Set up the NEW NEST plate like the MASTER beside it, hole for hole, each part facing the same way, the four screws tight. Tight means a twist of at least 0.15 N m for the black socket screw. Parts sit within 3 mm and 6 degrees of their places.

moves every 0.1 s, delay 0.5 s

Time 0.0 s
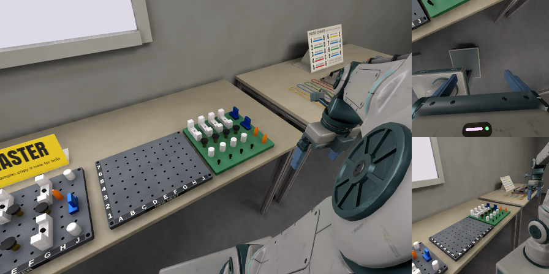C543 R573607332500600499597500526110e531527258 E485543

hold
B505500506
B517500521
B532501540
R498501503 B543502555
B547503559
B543502552
B532501537
B516500518
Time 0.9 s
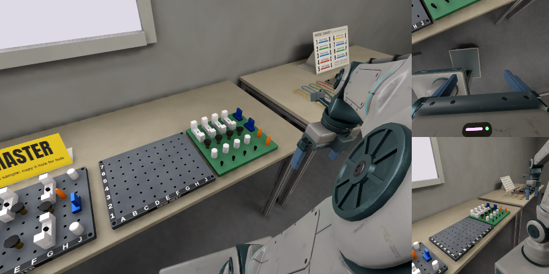C543 R572607332500600500597500526110e531527257 E485543

hold
R502499497
hold
hold
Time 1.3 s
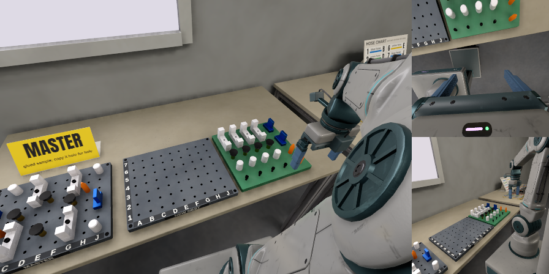C543 R572608332500600499597500526110e531527255 E485543

hold
hold
E513510
E535528
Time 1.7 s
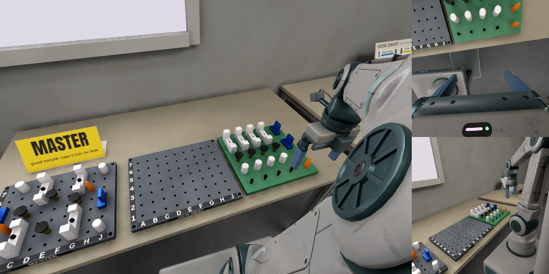C543 R573607332500600499597500526110e531527258 E485543

E554544
E557546
E540532
hold
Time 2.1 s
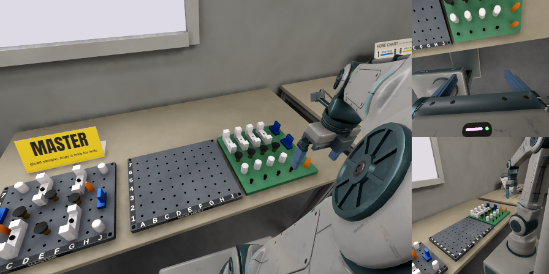C543 R573607332500600499597500526110e531527258 E485543

hold
hold
hold
hold
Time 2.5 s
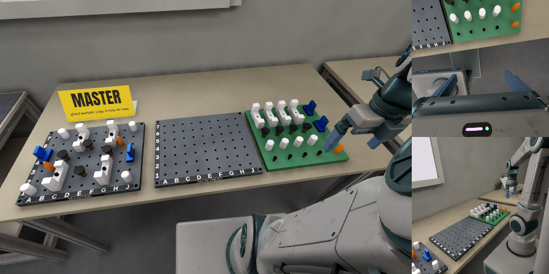C553 R594604315500600499600500504110e536523252 E498553

hold
R497502511500500500460
R493505524500500500460
R488509538500499500460
R484512548500499500467
R482514557
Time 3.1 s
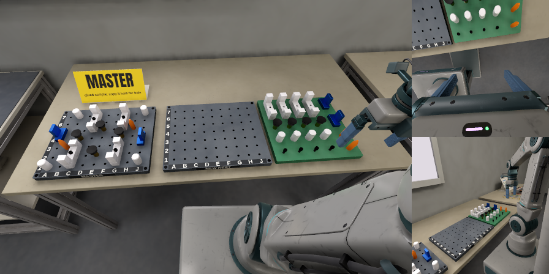C555 R596603312500600499600500502110e537523251 E499554

R481516562501499500500
R480517563
R480518563501499500500
R480520563
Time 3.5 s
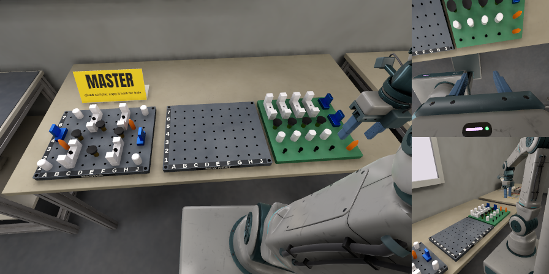C555 R592606324500600499600500502044e540522261 E499554

R480522563501498500500
R481523561
R482526558
R484528552501499500500
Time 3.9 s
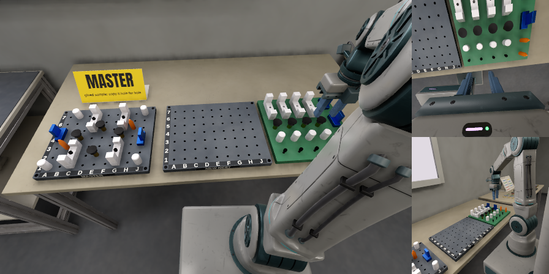C555 R585612346500600499600500503037e542523276 E499554

R487528544
R491527532
R494525521
R497520511501499500500
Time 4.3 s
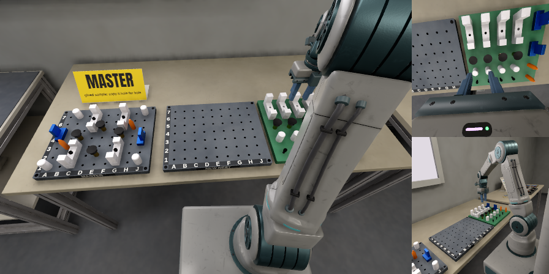C555 R577621373500600499600500505037e542529299 E499554

R499513505
R500507501
hold
hold
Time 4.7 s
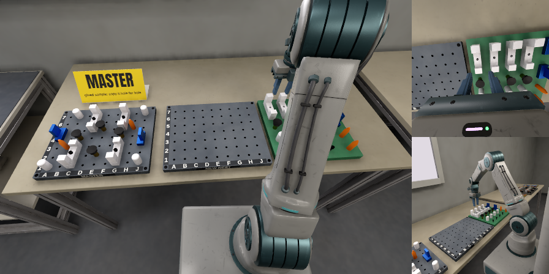C555 R571634392500600499600500506037e542539318 E499554

hold
hold
R499501499
R498503498
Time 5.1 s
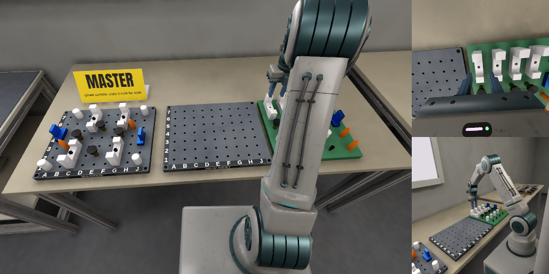C555 R570639394500600500600500507037e542541321 E499554

R498508498
R498514498
R498524499
R499532500
R500534500
R500530500
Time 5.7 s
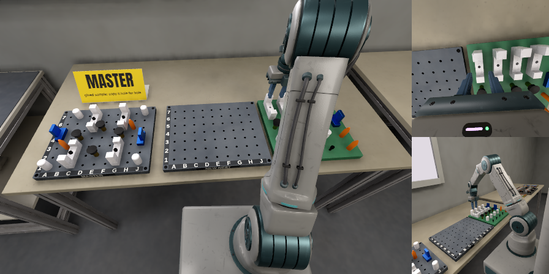C555 R569640394500600500600500507037e542541321 E499554

R500521500
R500512500
R500505500
R500502499500500500463
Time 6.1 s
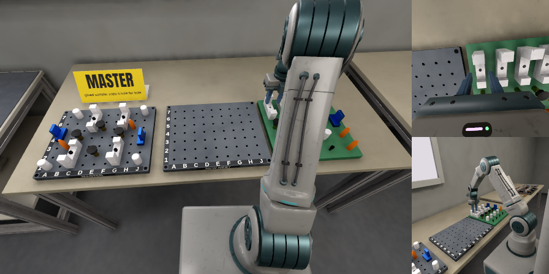C555 R569649394500600500600500507037e543543324 E499554

hold
R500500500
hold
R500498500
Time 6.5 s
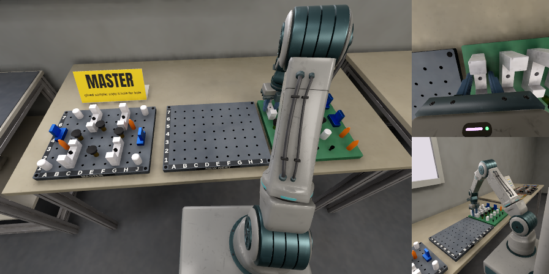C555 R569659393500600500600500507037e544547328 E499554

R500488500
R499476500
R492463499
R482456498
R463461495
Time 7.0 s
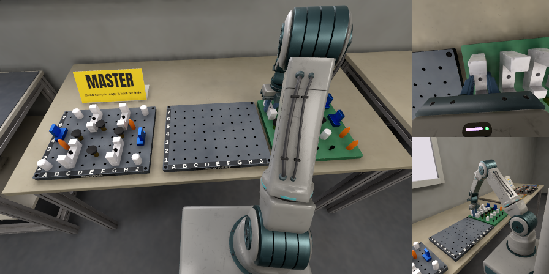C555 R569660393500600500600500507026e544547328 E499554

R445474493
R435487492
R433494492e473493488
R433498492e473496490
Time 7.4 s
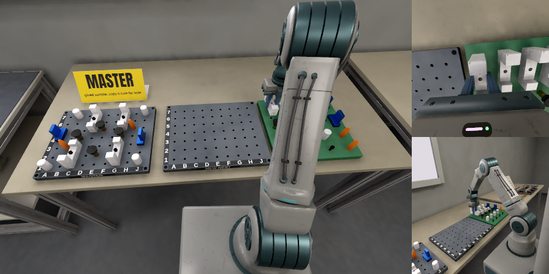C555 R567651393500600500600500507026e542543324 E499554

R433500492500500501500
R433502492
R436505493
R443512494
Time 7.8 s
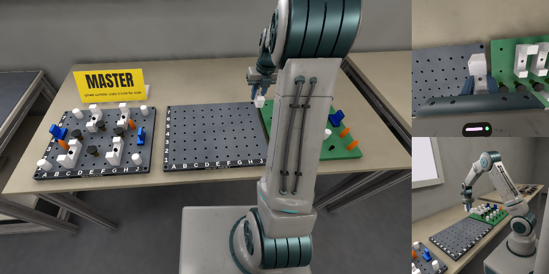C555 R547639391501600500600499507026e534536315 E499554

R453519494
R468524496
R482526498
R493521499
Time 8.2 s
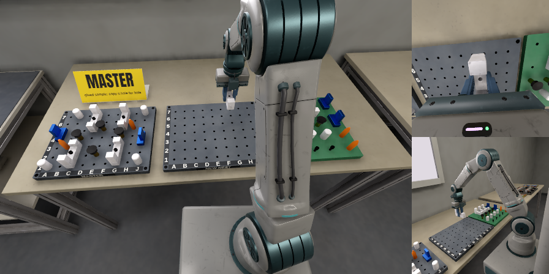C555 R519639387500600500600500507026e523535311 E499554

R498514500
R500506500
hold
hold
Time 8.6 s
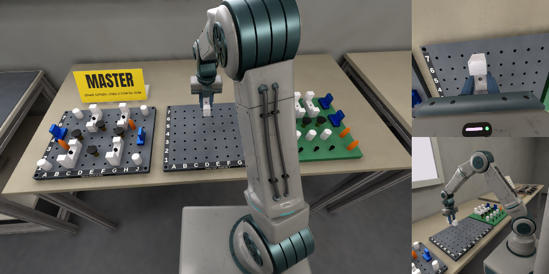C555 R499646385500600500600500507026e515538313 E499554

hold
hold
hold
hold
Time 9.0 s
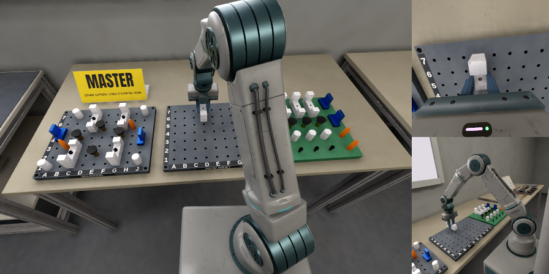C555 R497653385500600500600500507026e513541316 E499554

R500501500
R500503499
R500505499
R500505499
R500505499
R500505499
R500506500
R500506500
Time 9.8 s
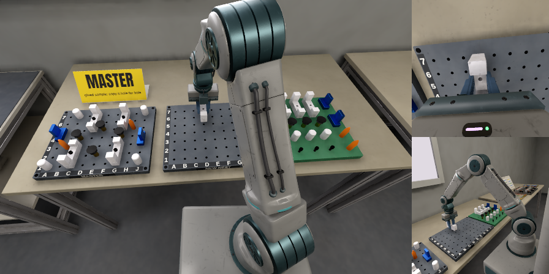C555 R497653385500600500600500507026e513541316 E499554

R500505500
R500505500
R501505500
R501505500
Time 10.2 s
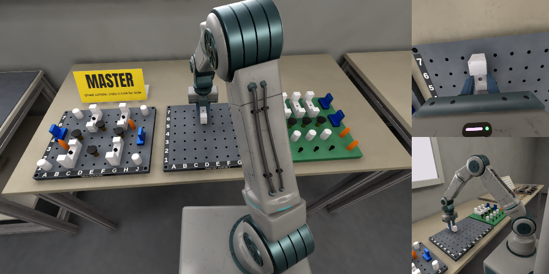C555 R497656385500600500600500507026e512542317 E499554

hold
hold
R500501500500500500514
R500501500500500500509
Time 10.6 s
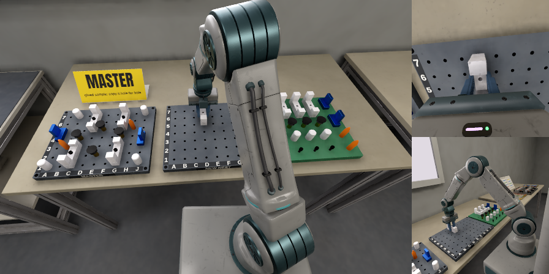C555 R496659385500600500600500507026e512543319 E499554

hold
hold
R500495500
R500486500
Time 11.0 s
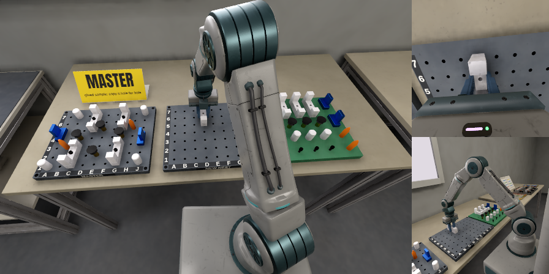C555 R497660385500600500600500507026e512543319 E499554

R503475500
R510464500
R523461502500500500505
R541469505
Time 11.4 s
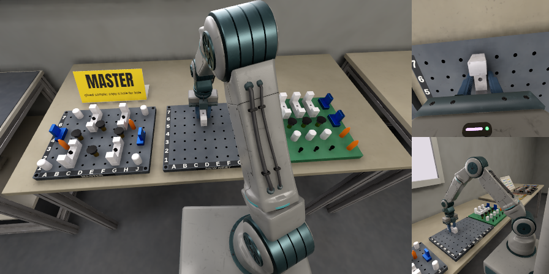C555 R497660385500600500600500507035e512543319 E499554

R555480507
R562490507499500500497
R564495507
R564499508500500500500
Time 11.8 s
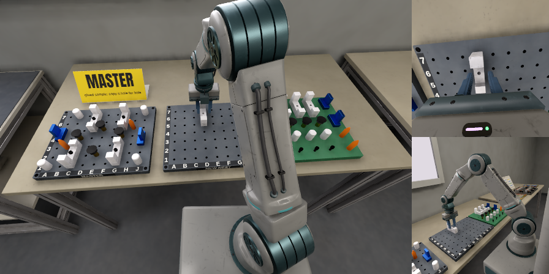C555 R499648385500600501600500507035e516538313 E499554

R564500507
R563500507
R563500507e519506511
R562501507
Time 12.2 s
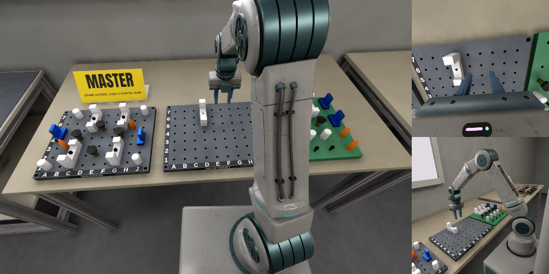C555 R519640387500600500600500507036e524535312 E499554

R559501506
R553502505
R545503505
R536503504
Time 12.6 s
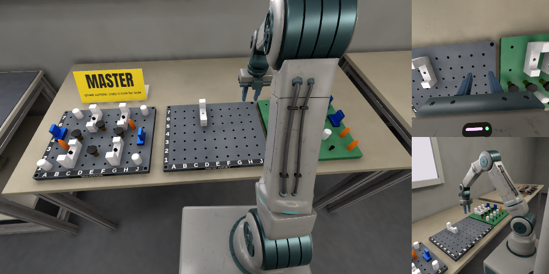C555 R546640390499600500600501507037e534537315 E499554

R527504503
R517505502
R508506501
R503503501
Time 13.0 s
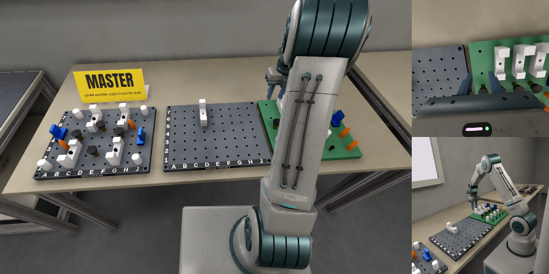C555 R571641393499600500600501507037e543540320 E499554

hold
hold
hold
hold
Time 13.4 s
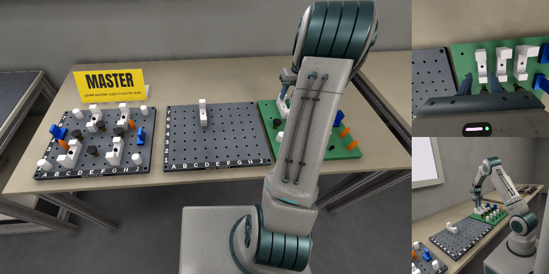C555 R583643394499600499600501507037e548544324 E499554

R500505500
R500511501
R500520501
R500526501
R499528500
R499525500
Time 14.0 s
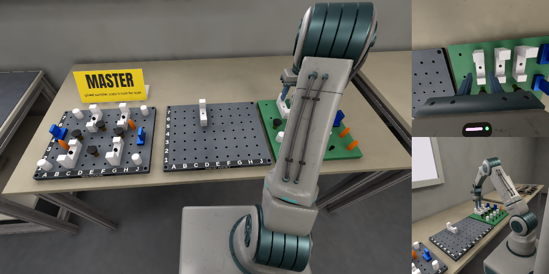C555 R584643394500600500600500507037e549544324 E499554

R500517500
R501510500
R500505500
R500502500500501500463
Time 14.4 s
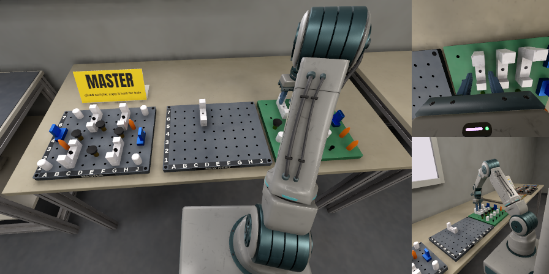C555 R584651395500600500600500507037e550547327 E499554

hold
hold
hold
R500498500
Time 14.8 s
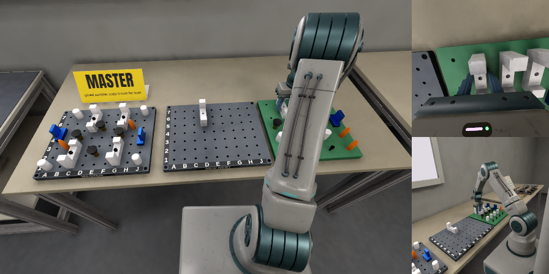C555 R584659395500600500600500507037e551550330 E499554

R500488500
R498475500
R491462498
R481456497
R462462495
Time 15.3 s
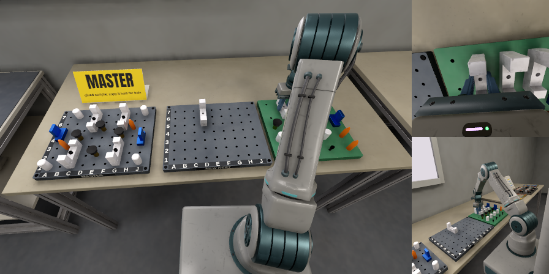C555 R584659395500600500600500506026e551550330 E499554

R445474492
R435487491
R432495491
R433502491
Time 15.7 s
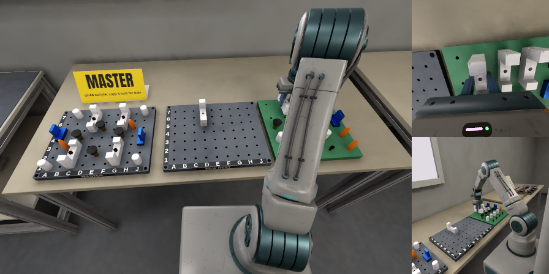C555 R581648394500600500600500506026e547544324 E499554

R435507491
R443515492
R454522493
R471527496
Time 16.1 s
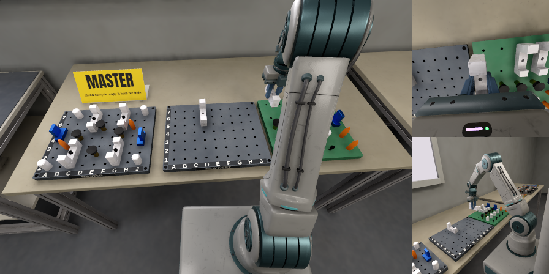C555 R562638392500600500600500506026e539538317 E499554

R486528498e489509511
R496522500
R499515500
R500507500
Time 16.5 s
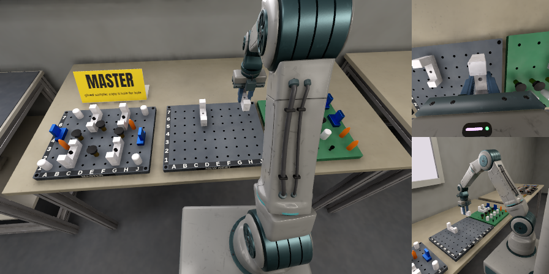C555 R535641388500600500600500506026e529536314 E499554

hold
hold
hold
hold
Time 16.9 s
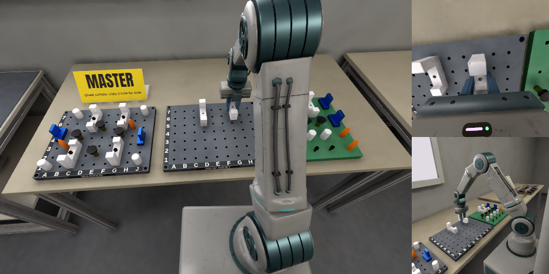C555 R526652387500600500600500506026e524539317 E499554

hold
hold
R500500500
R500502500500499500500
R500503500
